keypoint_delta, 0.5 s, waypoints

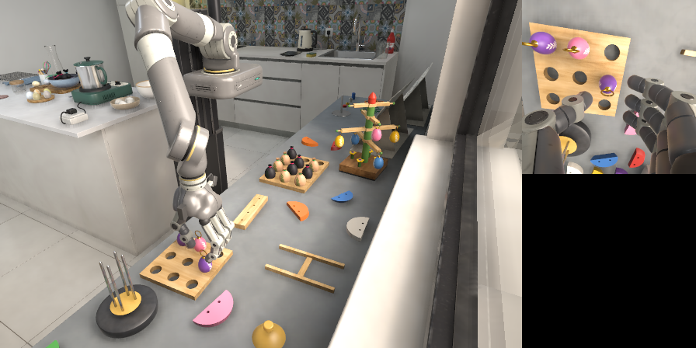R -167 551 651, 0 100 0, 93 0 -37, 48, tips 0 -37 176, 30 34 178, 0 34 178, -30 34 178. Base. Camera 1451, -2 48 88, 100 3 0

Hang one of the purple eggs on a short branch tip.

R497559503496499501505499498t500500500i500500500m500500500r500500500 B500500500
